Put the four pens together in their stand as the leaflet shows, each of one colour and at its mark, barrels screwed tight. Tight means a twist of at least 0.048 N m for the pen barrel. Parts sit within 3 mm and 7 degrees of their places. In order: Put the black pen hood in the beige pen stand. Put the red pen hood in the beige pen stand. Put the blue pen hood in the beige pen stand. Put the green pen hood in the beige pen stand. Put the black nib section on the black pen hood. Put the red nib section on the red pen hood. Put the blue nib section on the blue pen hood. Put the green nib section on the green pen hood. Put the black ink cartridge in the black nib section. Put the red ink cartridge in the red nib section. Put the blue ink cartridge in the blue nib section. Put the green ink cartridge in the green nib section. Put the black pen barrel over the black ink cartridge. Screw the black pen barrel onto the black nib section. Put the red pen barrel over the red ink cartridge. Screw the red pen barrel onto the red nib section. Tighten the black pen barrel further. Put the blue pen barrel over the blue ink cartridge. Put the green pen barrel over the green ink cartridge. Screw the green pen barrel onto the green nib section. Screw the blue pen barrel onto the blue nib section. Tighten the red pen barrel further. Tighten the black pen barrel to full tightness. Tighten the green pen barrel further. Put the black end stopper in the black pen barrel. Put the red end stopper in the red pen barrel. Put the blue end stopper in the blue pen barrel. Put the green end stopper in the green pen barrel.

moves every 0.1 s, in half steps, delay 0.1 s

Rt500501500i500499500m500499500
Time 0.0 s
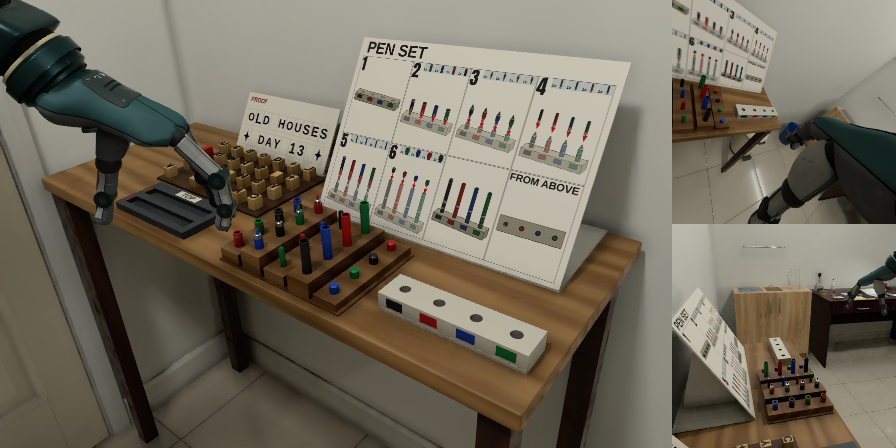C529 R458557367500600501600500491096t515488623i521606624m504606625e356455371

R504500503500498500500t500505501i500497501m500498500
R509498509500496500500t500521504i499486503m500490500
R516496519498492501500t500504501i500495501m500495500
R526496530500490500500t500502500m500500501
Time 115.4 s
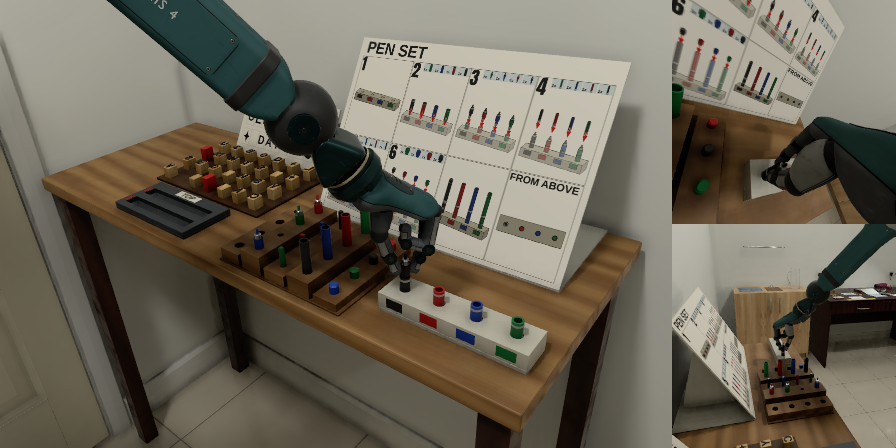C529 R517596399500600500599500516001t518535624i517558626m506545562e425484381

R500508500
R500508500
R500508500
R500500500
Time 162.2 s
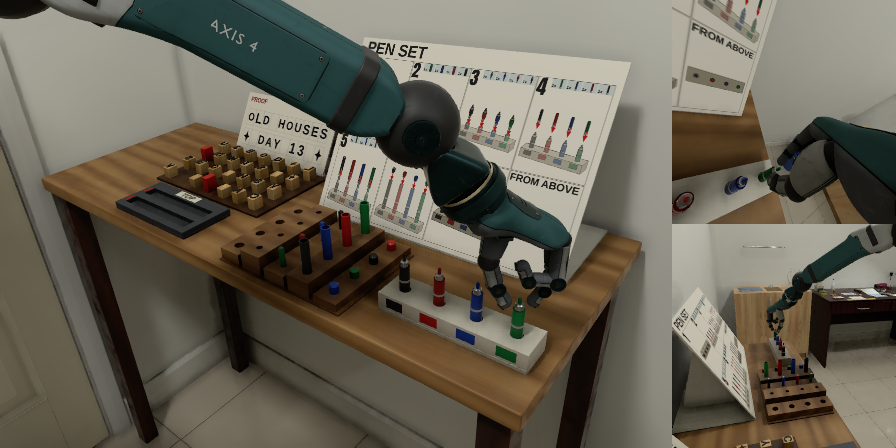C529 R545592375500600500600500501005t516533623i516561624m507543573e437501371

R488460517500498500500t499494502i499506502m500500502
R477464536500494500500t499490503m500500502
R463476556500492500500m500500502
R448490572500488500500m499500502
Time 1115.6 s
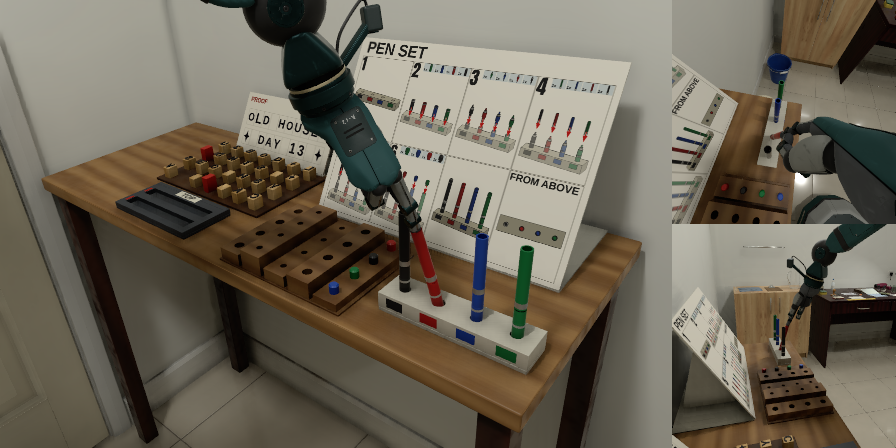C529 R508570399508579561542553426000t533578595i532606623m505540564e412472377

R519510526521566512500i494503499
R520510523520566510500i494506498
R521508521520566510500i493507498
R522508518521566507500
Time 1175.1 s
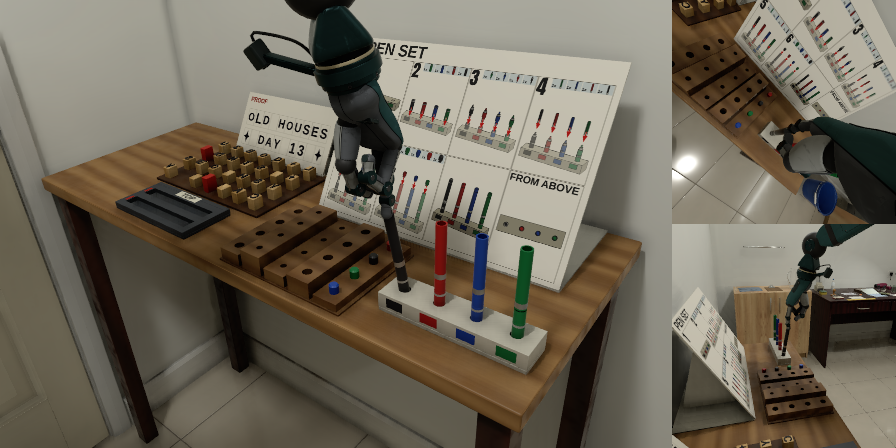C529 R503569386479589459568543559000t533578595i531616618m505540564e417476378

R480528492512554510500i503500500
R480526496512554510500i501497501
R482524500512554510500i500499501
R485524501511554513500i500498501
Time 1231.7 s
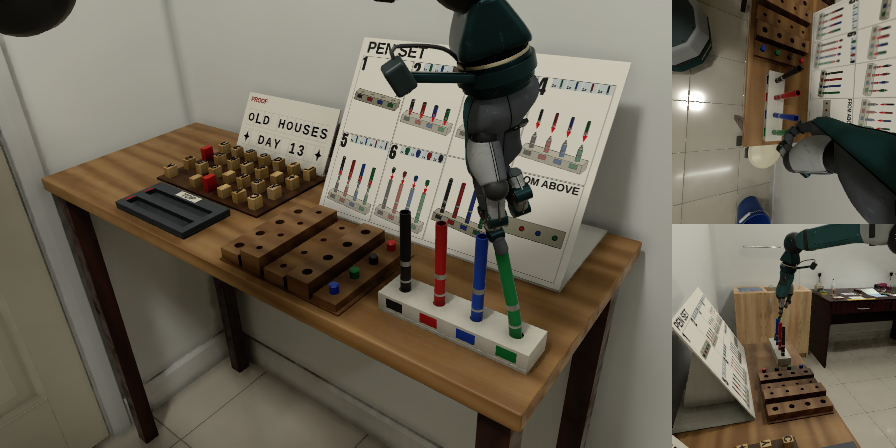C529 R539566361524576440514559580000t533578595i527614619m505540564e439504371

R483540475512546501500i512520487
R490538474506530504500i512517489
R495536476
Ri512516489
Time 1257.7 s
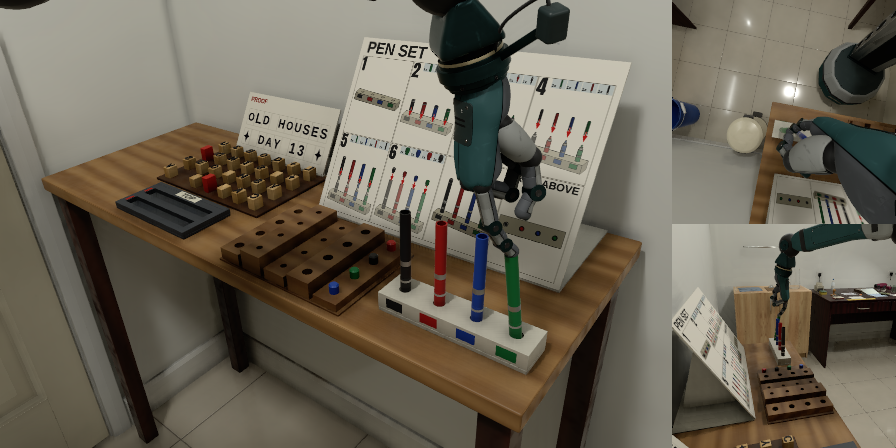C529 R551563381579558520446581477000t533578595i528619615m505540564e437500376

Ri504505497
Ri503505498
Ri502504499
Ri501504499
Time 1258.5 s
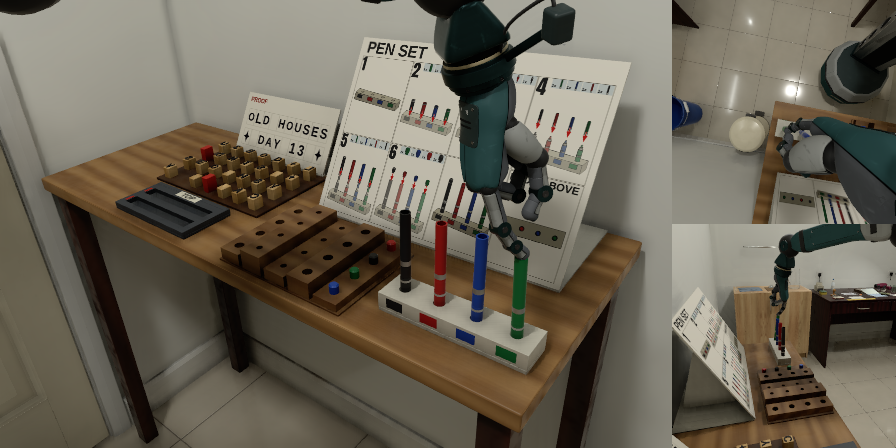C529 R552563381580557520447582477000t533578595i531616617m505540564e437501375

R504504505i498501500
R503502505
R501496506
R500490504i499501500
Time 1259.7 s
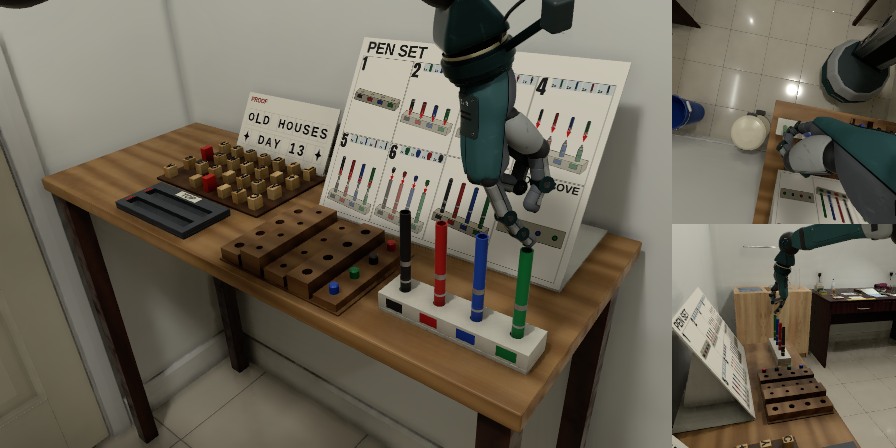C529 R553561381580556520448582477000t533578595i529610621m505540564e436499376

R500496500500496500500
R498492501497492499500
R492492502493482499500
R487494502491472500500
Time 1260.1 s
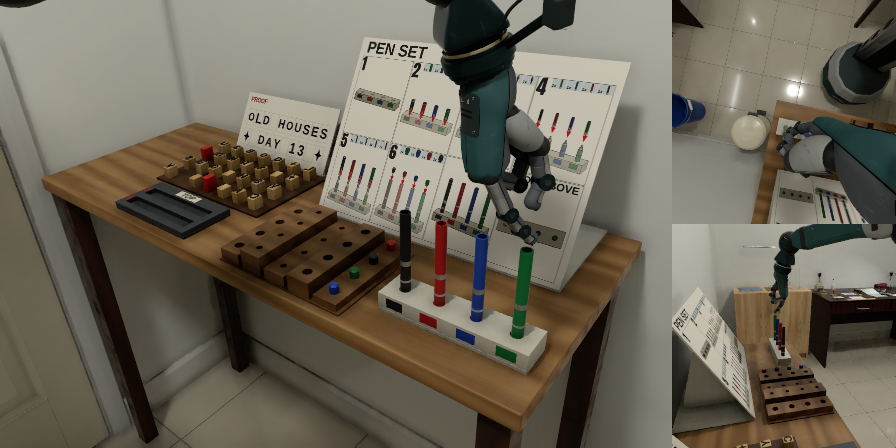C529 R553560381580556521449582475000t533578595i529610621m505540564e436499376

R483494502487460500500
R477498502482450500500
R472502502479442499500
R468506502477436498500
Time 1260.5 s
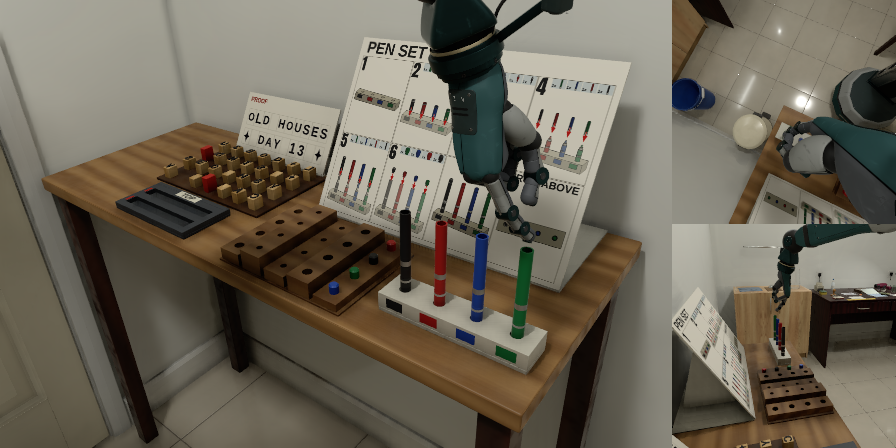C529 R549560382572559536459579454000t533578595i529610621m505540564e433494375

R463512498474430493500
R457516494472426487500
R453520490467424483500
R451524486463422478500
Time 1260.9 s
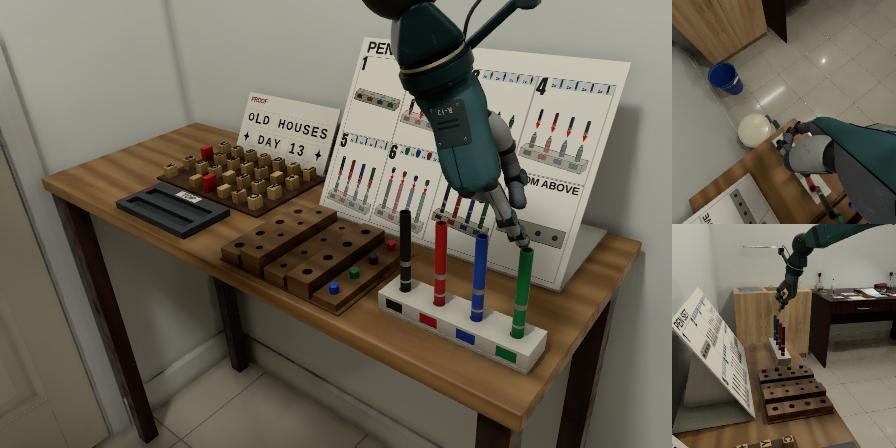C529 R541562383552564556492569428000t533578595i529610621m505540564e427485373

R451530482457420472500
R453536476451422468500
R458542474448426465500
R465544475441432462500
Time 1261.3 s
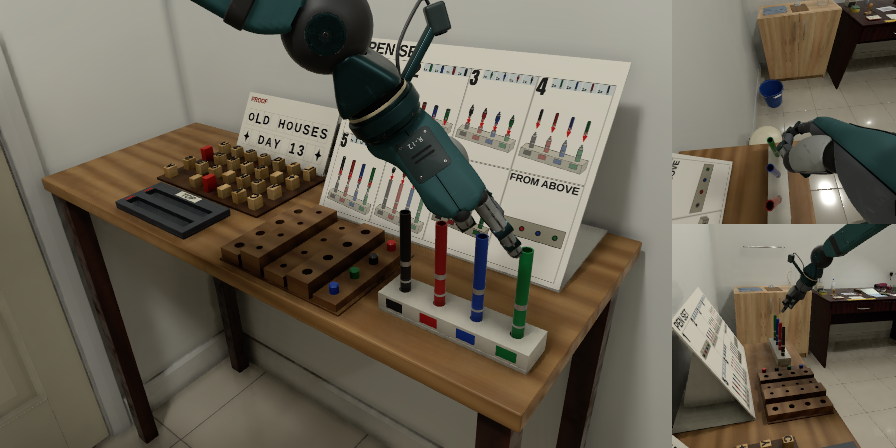C529 R530569379533574559547541422000t533578595i529610621m505540564e419477371

R474544475439438461500
R483542475435444458500
R490540476435452458500
R497538475435460458500
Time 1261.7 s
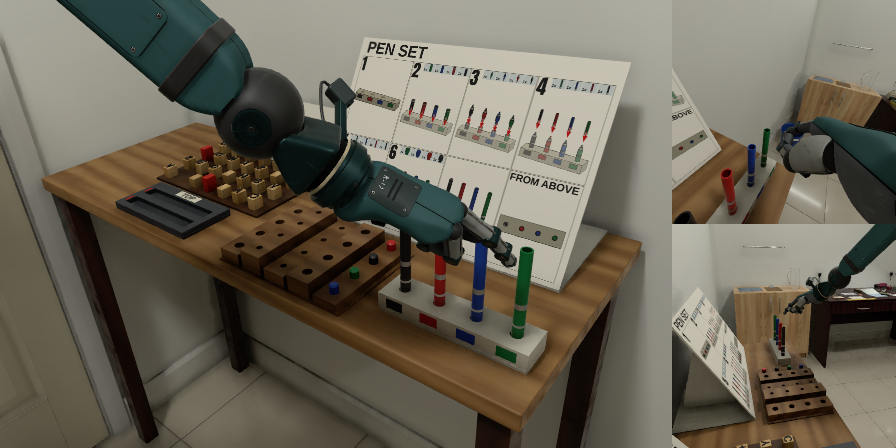C529 R524578373533587538583492445000t533578595i529610621m505540564e417476369

R501536475440470460500
R506534479445476460500
R507530483453484463500
R507526488461490466500
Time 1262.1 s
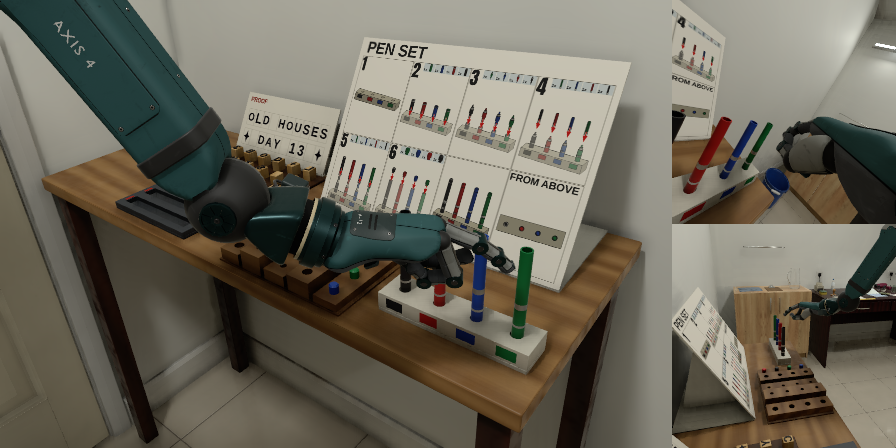C529 R525585367552585510584450479000t533578595i529610621m505540564e424482367

R507522492474494468500
R509520496484498472500
R508516498492500479500
R505512497497500486500
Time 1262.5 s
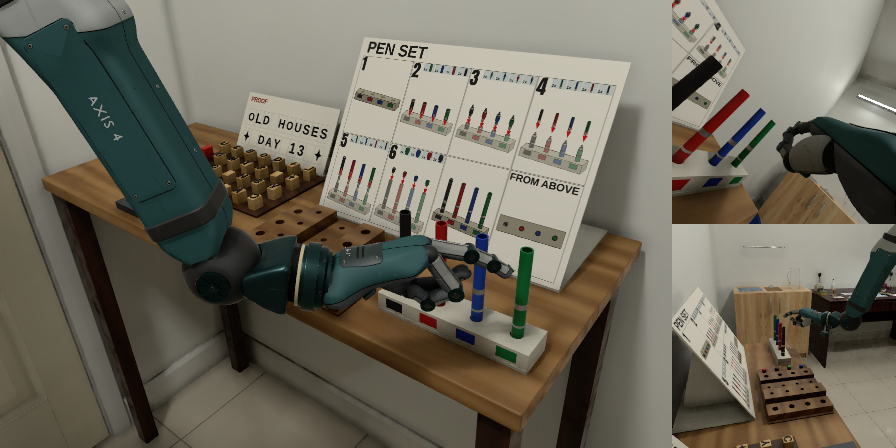C529 R527589365570572496571430495000t533578595i529610621m505540564e432492367

R502508499500500491500
hold
hold
hold
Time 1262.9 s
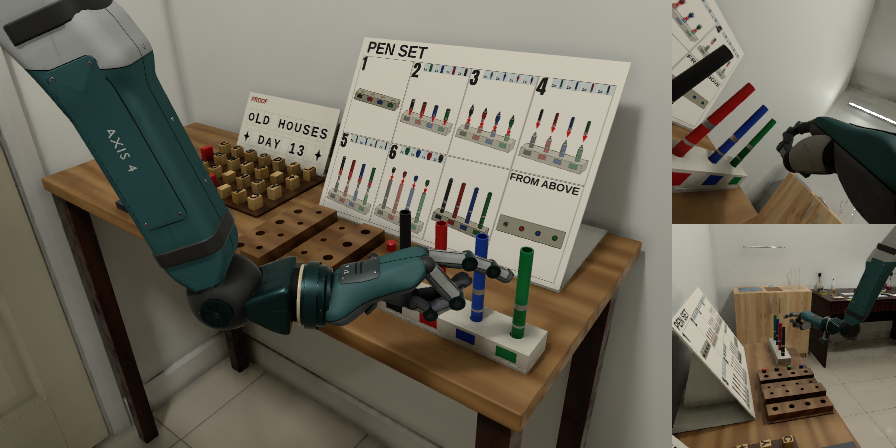C529 R527591365575566495566425496000t533578595i529610621m505540564e434496366

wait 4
Rt499492509i497500501m500500501
Rt496467526i493499501m501501503
Rt491443530i491496502m501501506
Rt486424518i492496502m501502508
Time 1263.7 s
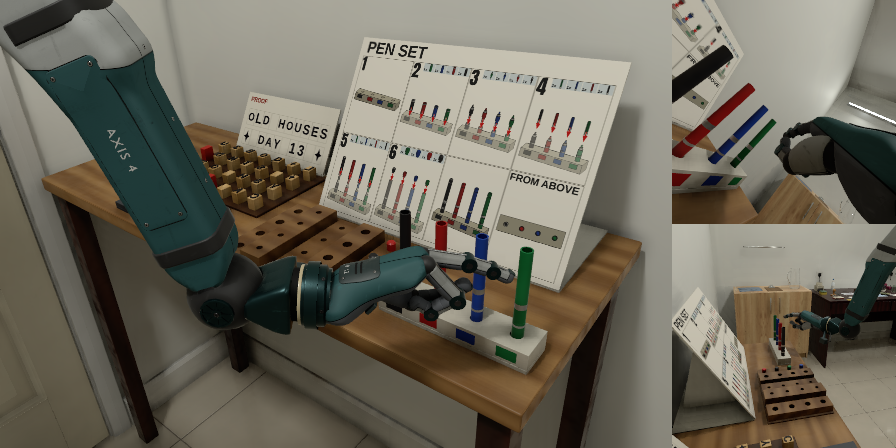C529 R527591365575566495566425496000t532568606i525610622m506541565e434496366

Rt487446506i493497501m500502507
Rt491467497
Rt495485496m500501502
hold
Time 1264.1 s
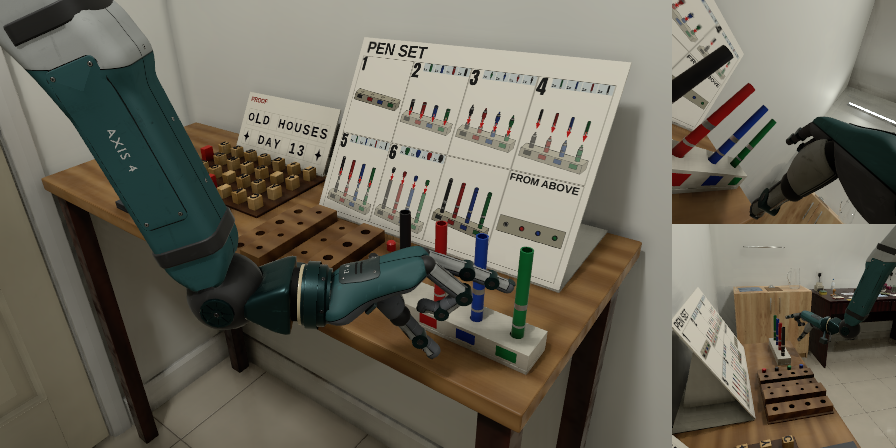C529 R527591365575566495566425496063t517496625i516606624m506543574e434496366

Rt499500500i500495502
R493498504501500502500t500505501i500494502
R480496510500498504500t500507501i500494501
R464494518500498509500t500511501i500489501
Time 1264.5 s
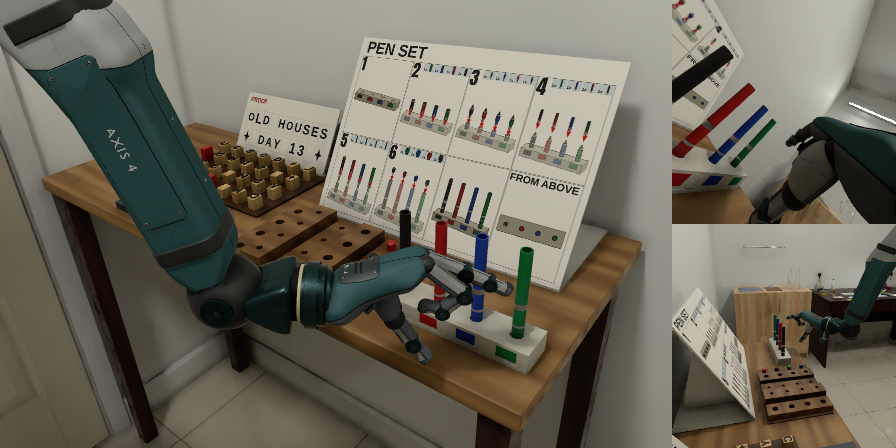C529 R527591365574567496567426496066t515492624i515602625m506543574e434496367

R454494525500496513500t500505501i500496501m500500499
R446492531500494518500t500505500i500496500m500501500
R438490537501494524500t500510499i500491499
R435488545501492529500t500509499i500492499
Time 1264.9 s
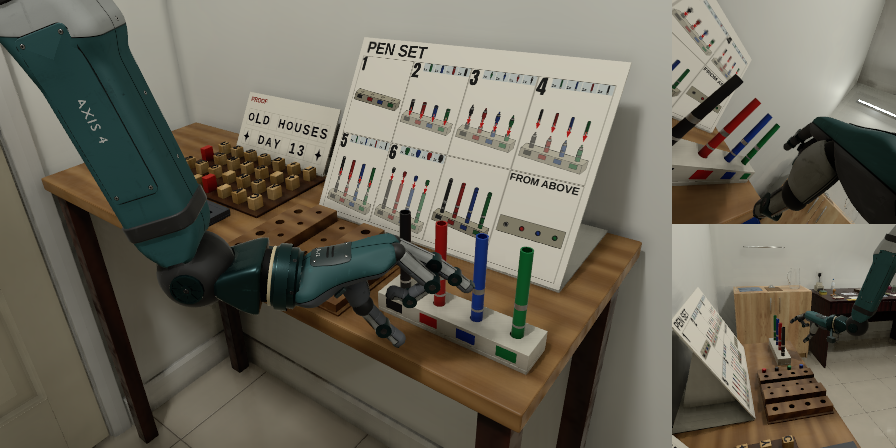C529 R518590369568573497573432498054t515500625i515594626m506543574e429488369

R439488552501490530500t500510499i500491499
R446492562501488533500t500511500i500488500m500499500
R453494567498486537500t500512500i500488500
R463496574497484539500t500510500i500488500
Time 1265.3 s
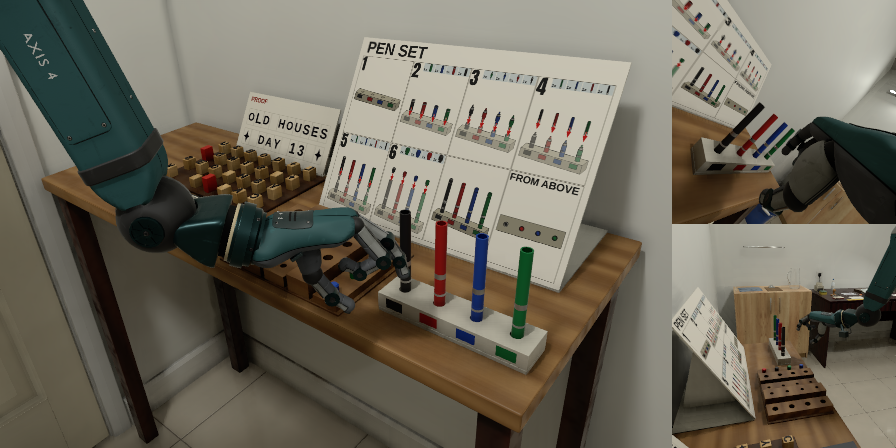C529 R504588380552586502586448503034t515513624i515581625m506544574e418477373

R472496580497484539500t500507500i500495500
R486498585496482538500t500501500i500496500
R498498588496482533500t500502500
R511502586494484529500t500501500i500496500
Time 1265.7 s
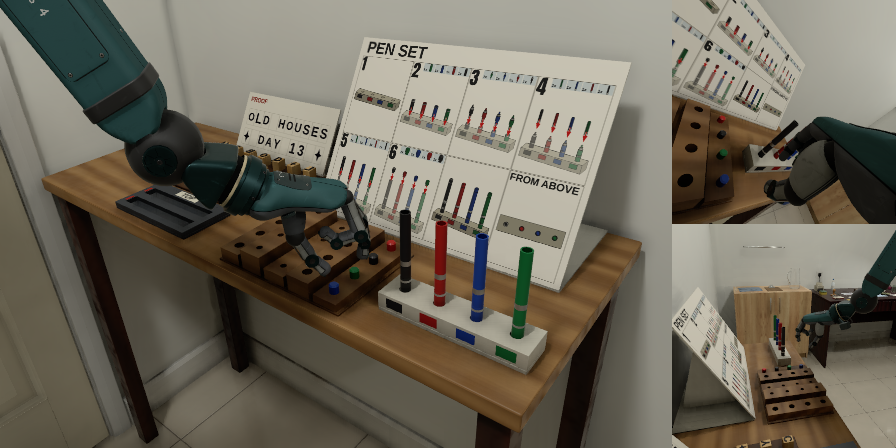C529 R497588395527596503595473515019t515523624i515571625m506543574e410471378

R523504584495484527500t500500501i500499500
R538510577496488524500t500501500
R546516567496490520500
R542524551497494512500
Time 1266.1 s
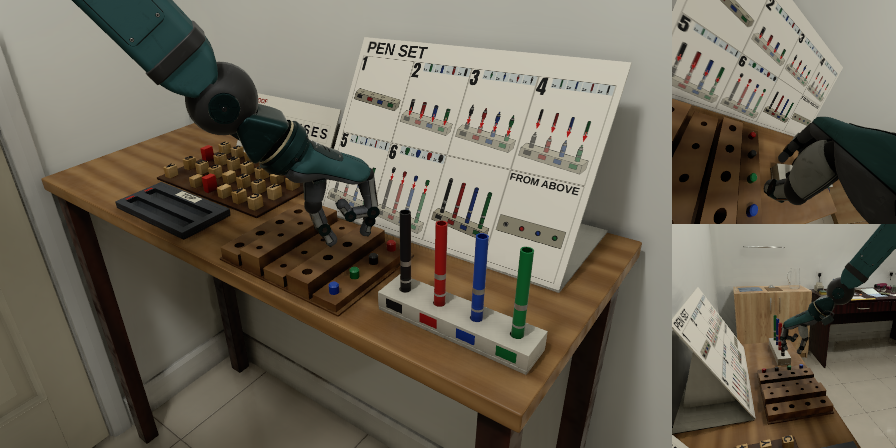C529 R502590413505600501596495527018t515523625i516569625m506543574e415476386

R535528534499496507500
R520528519
R511526508
R503518501
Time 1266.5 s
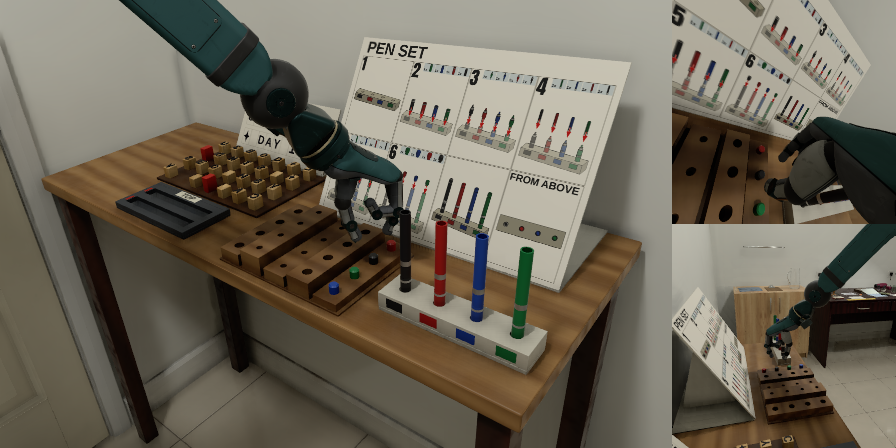C529 R508596419500600500596500530017t515524624i516569625m506543574e421482389

hold
hold
hold
hold
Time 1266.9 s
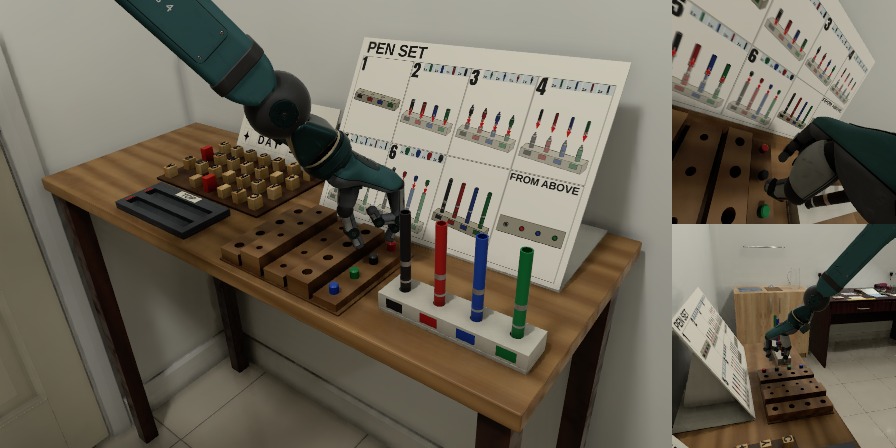C529 R508597419501600500596500530017t515524624i516569625m506543574e422483389

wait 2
R498506501t500501500i500499500
R499512503t500505499i500495499m500500499
R497518504t500502500i500498500m500501500
R499518503500498500500t500504499i500496499
R499518503t500498500i500501500m500500501
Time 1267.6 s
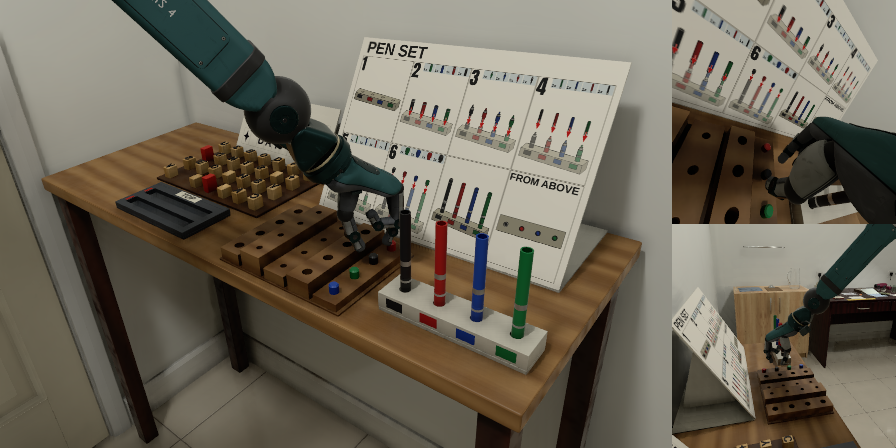C529 R508599420500600500596500530013t515527624i516566625m506543574e422484390

R501518502t500499500
R500516500
R502512499t500500501
R502510499
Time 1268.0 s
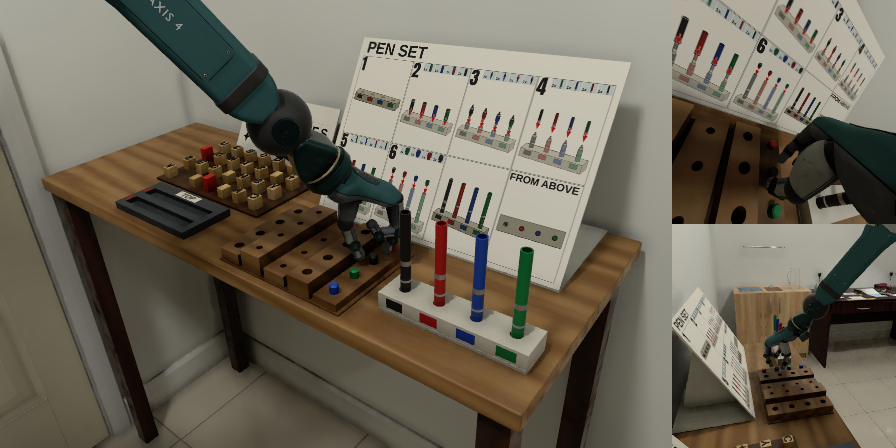C529 R508603420500600500595500530014t515526624i516567625m506543575e424486390

R500508500
hold
hold
R500500500
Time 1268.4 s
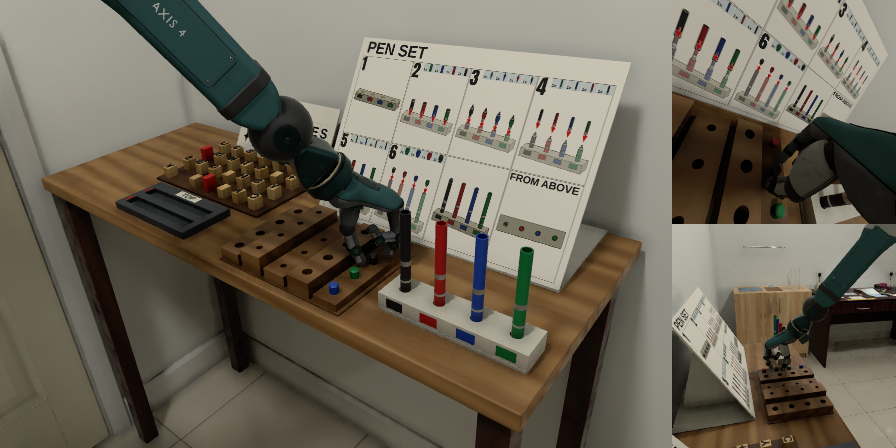C529 R508604420500600500595500530014t515526625i516567625m506543575e425487390

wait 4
Rt500503499
Rt500507498i500496499m500500498
R497500499t500502499i499500500m500500499
Rt500505499i500496499m500500499
Rt501508498i501492498m500500497
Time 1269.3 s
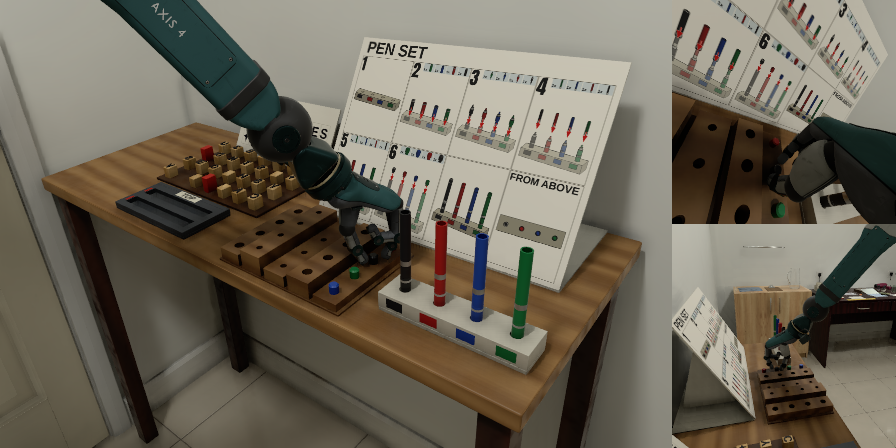C529 R508605420501600500595500530008t515531623i515565625m506543573e425486390

Rt501510498i502490498
Rt501508498i501493498m500500497
Ri501493498m500500497
Rt500507498m500500497
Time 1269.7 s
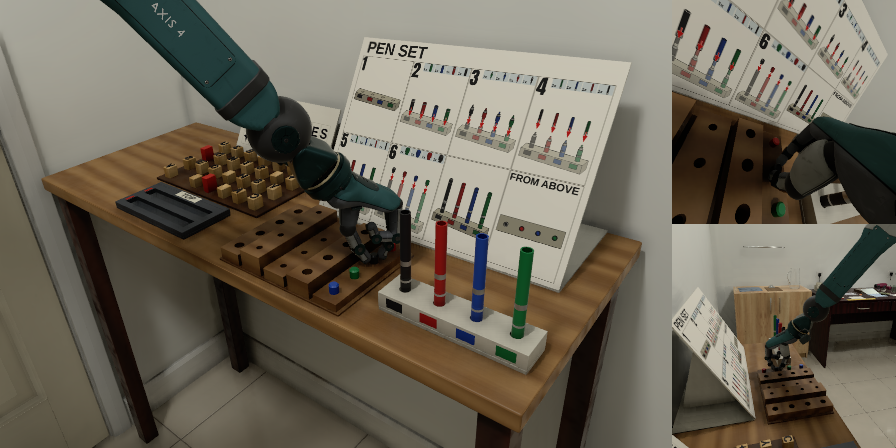C529 R508605420501600500595500530001t516536623i516560624m507543570e425486390

Rm500500497
Rt501508498m500500497
Rm500500497
Ri501493498m500500497
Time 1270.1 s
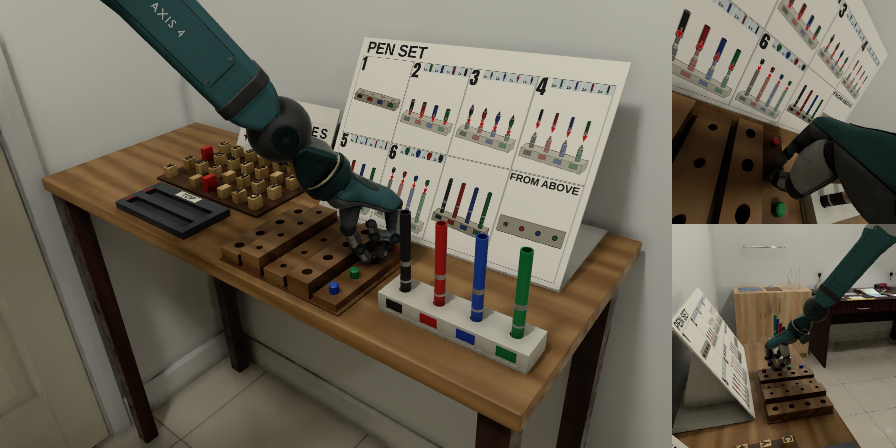C529 R508605420501600500595500530001t515536623i516560624m507544566e425486390

Rm500501498
hold
hold
R500498500
R500496500
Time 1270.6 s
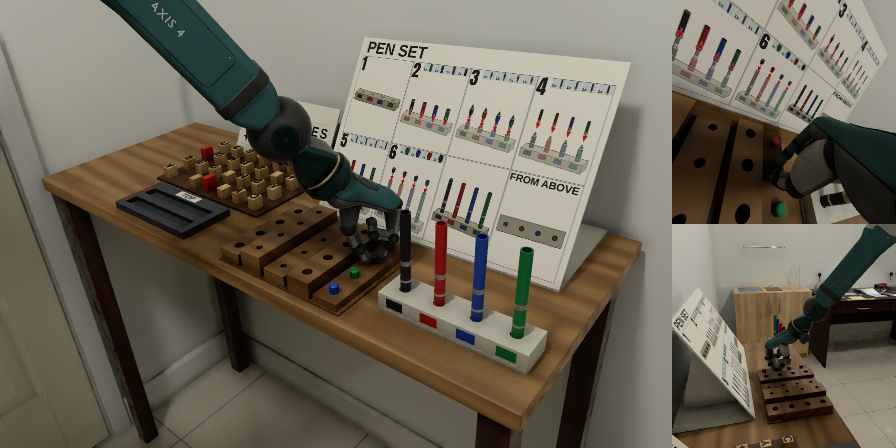C529 R508604420501600500595500530001t515536623i517560624m507544564e425486390

R500494500
hold
hold
hold
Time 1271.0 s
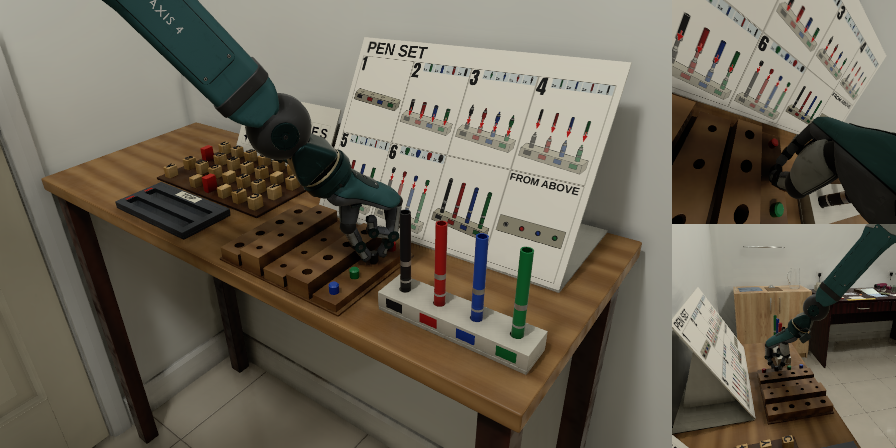C529 R508604420501600500595500530001t515536623i517560624m507544564e424486390

hold
hold
Rt502508498i500492498m500501499
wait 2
Rt502510497i502491497
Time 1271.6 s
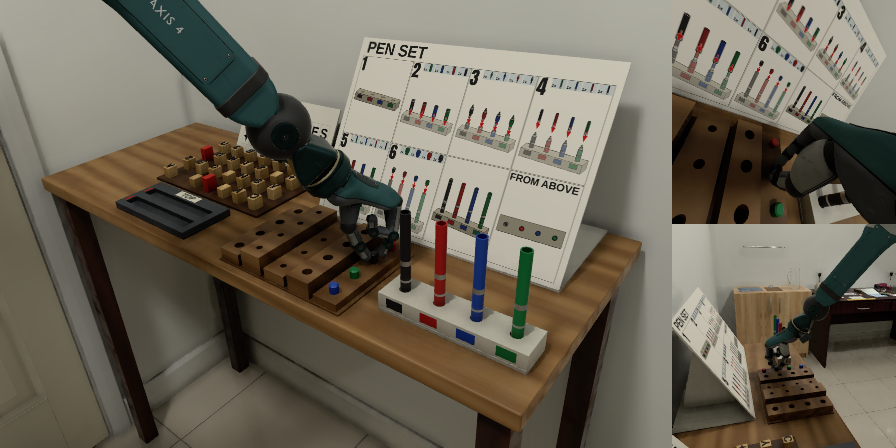C529 R508604420501600500595500530001t516536623i516560624m507545563e424486390

R502498499
hold
hold
R500500500
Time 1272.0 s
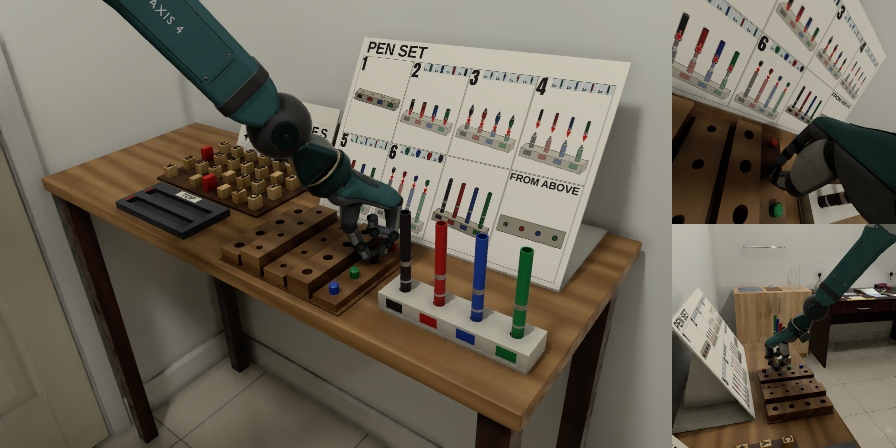C529 R508603420500600500595500530001t516536623i517560624m507545563e424486390

hold
hold
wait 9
R500496500
R500492500
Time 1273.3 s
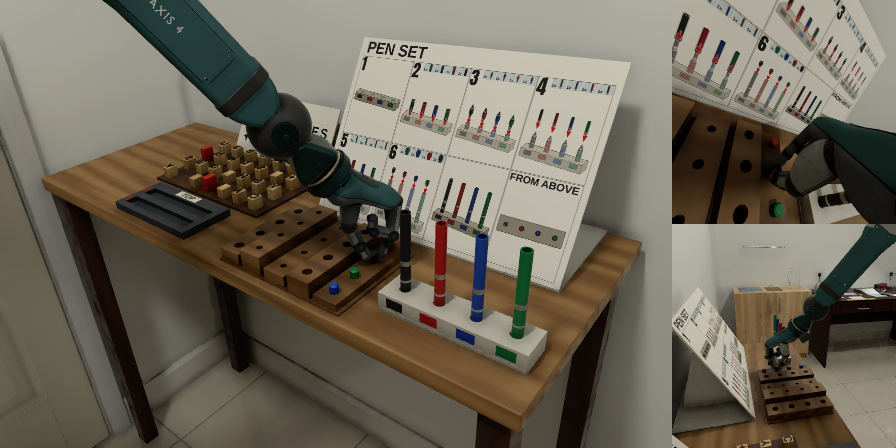C529 R508604420500600500595500530001t516536623i517560624m507545563e424486390

R500486500
R500480500
R499470498
R500462500
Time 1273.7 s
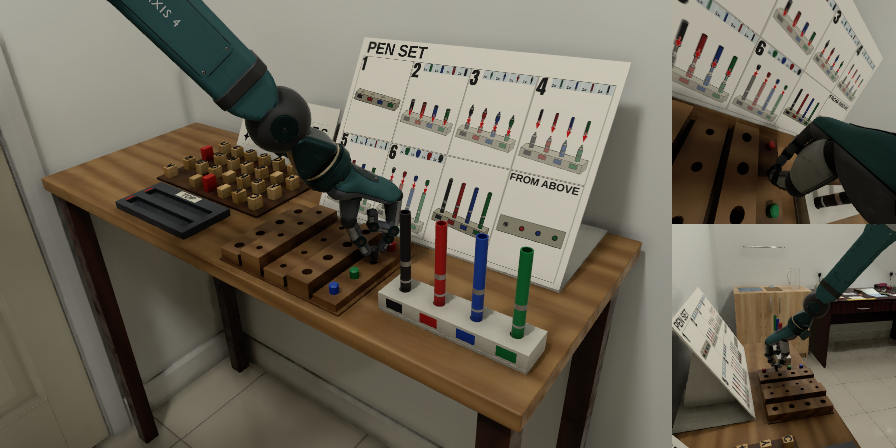C529 R508601420501600500595500530001t516537623i517560624m507545563e423484390

R500458500
R498456501
R498454501
R501454502
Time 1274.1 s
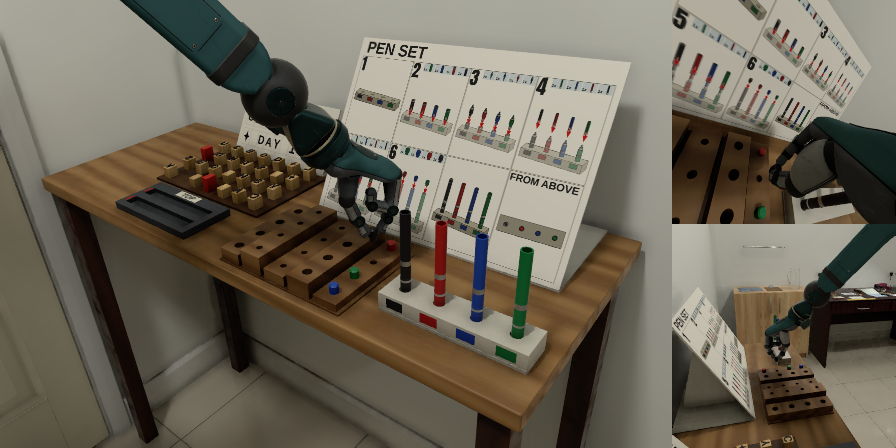C529 R508593420501600500595499530001t516537623i517560624m507545563e419480389

R503454501
R503452501
R502442499
R502436499
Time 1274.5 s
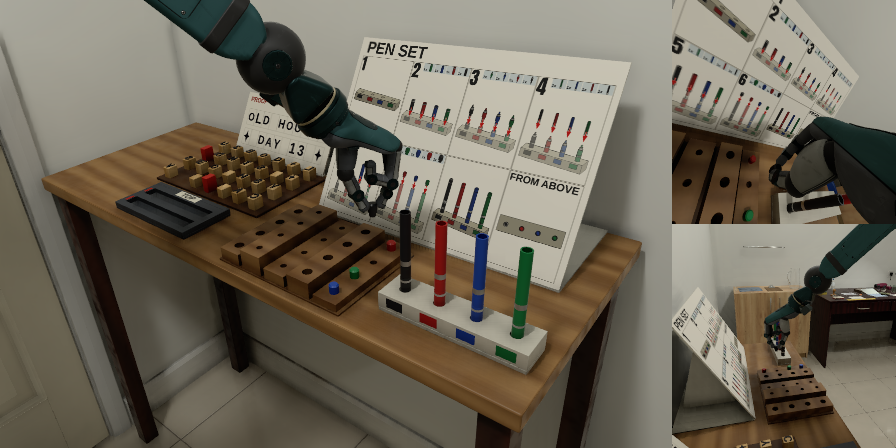C529 R508583420501600500595499530001t516537623i517560624m507545563e415476387

R505428491500502500500
R509430478501506502500
R518452451501510502500
R527482431500512500500
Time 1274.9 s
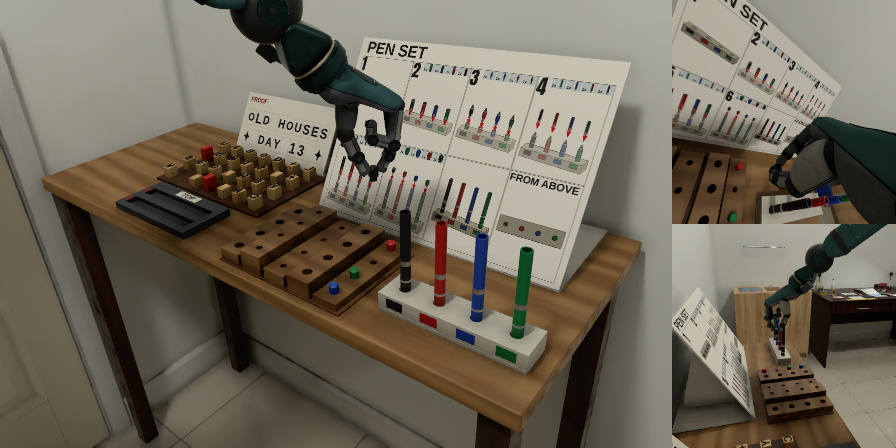C529 R509569418500600500596500528001t516537623i517560624m507545563e409471385

R529498428500514500500
R526500434500512500500
R520500446500510500500
R518502455500508500500
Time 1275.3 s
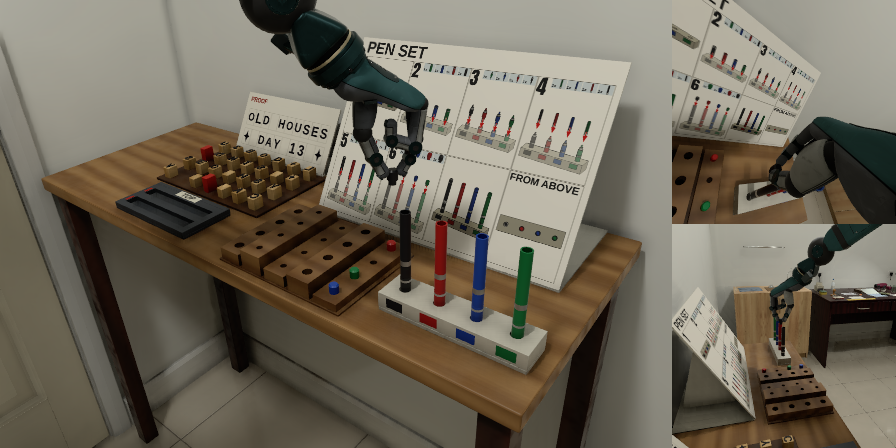C529 R514566405500600500598500519001t516537623i517560624m507545563e411471381

R513506472
R507510483
R502510495499500498500
R499508498
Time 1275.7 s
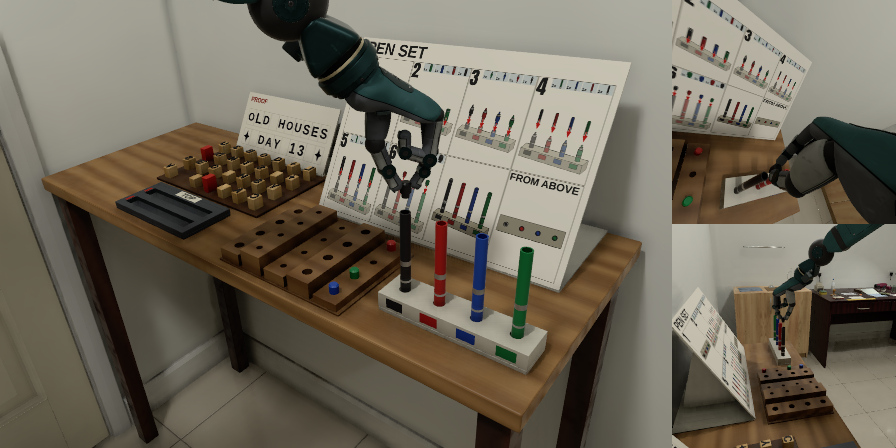C529 R517567399500600500599500516001t516537623i517560624m507545563e413472379

R500506500500500500500
hold
hold
hold
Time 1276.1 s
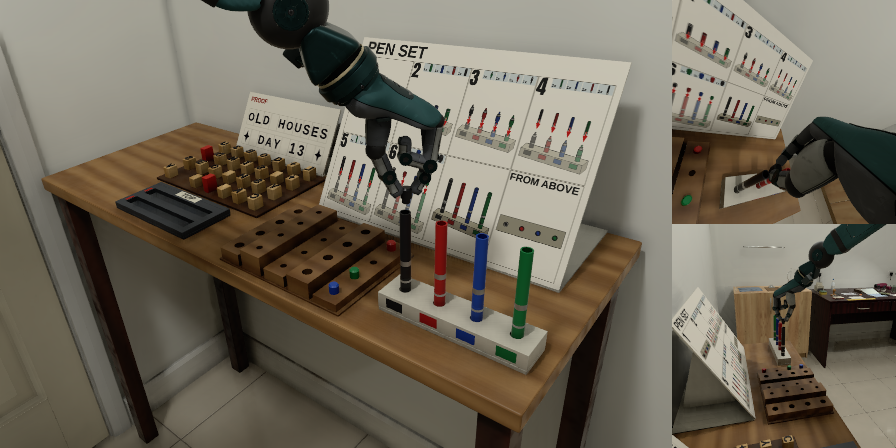C529 R517569399500600500599500516001t516537623i517560624m507545563e413473379

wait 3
R500502500
R498504501
R498508501
R498508501
R498510501
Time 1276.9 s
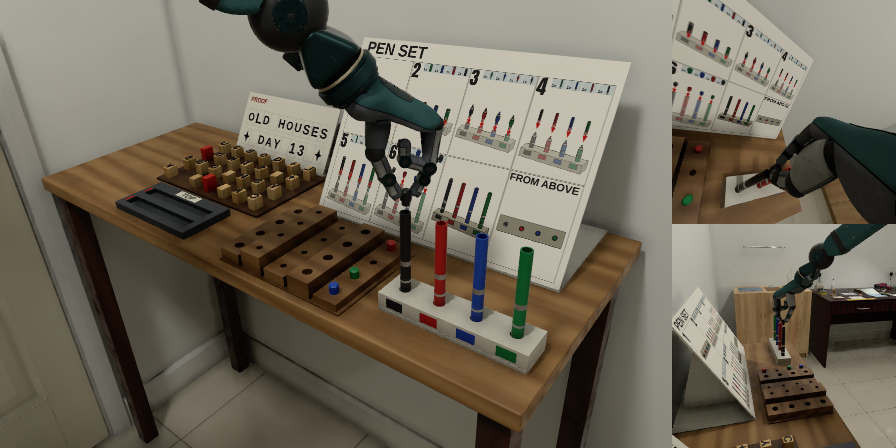C529 R517570399500600500599500516001t516537623i517560624m507545563e413473379

R498508501
R500508500
R500506500
hold
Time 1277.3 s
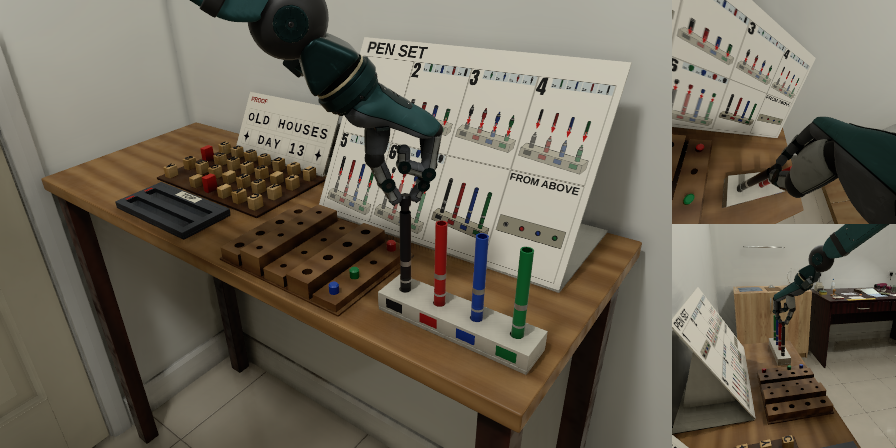C529 R517572399500600500599500516001t516537623i517560624m507545563e414473379

hold
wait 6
R498500501
R498502501
hold
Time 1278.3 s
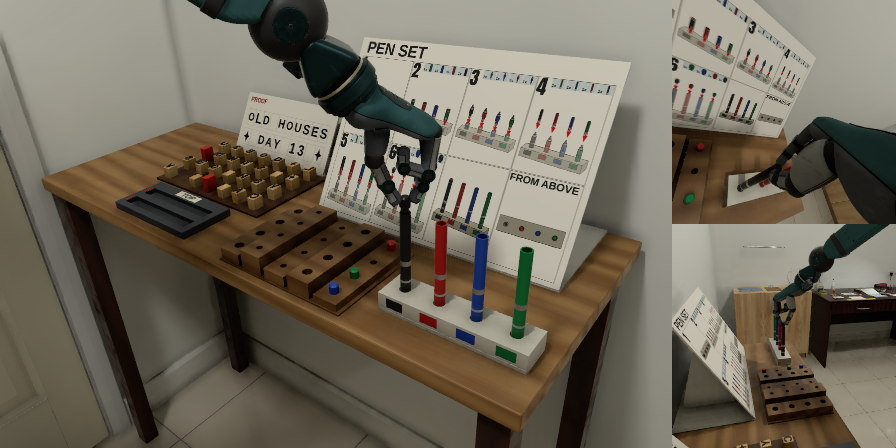C529 R517572399500600500599500516001t516537623i517560624m507545563e414473379

R500504500
R499504498
R497504499
hold
